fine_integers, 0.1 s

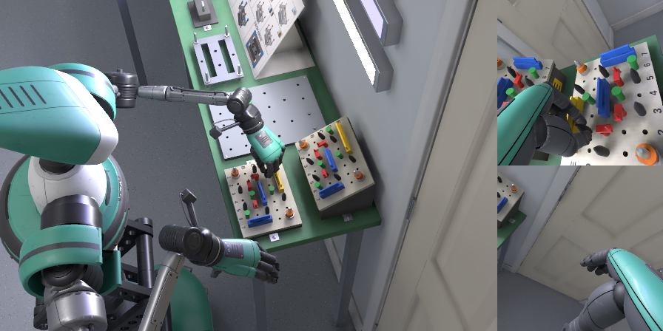R 350 -225 341, 0 0 -100, 100 0 0, 96, tips 15 -12 123, 21 106 124, 4 106 125, -13 107 122, -28 104 102. L 453 193 36, 1 -6 -100, -56 83 -5, 1, tips 15 -36 125, 16 -59 126, 7 -44 67, -10 -42 59, -21 -41 54. Base. Camera 336 -831 1652, 4 55 -84, 99 -14 -4
35013,-22451,34051,22206,22206,9,9600,1495,-1198,12308,2111,10566,12423,395,10620,12530,-1255,10670,12162,-2815,10437,10222,45288,19280,3628,9142,-29996,898,54,1518,-3570,12479,1561,-5869,12603,666,-4378,6726,-1019,-4183,5949,-2117,-4094,5390,0,0,0

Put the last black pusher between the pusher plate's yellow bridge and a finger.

35012,-22465,34050,22205,22206,8,9600,1493,-1193,12310,2113,10562,12425,394,10616,12531,-1256,10666,12164,-2816,10434,10224,45300,19279,3397,9146,-30004,891,0,1599,-4096,12348,1596,-5339,12457,663,-4379,6740,-1029,-4192,5948,-2073,-4089,5396,-3,-5,-1
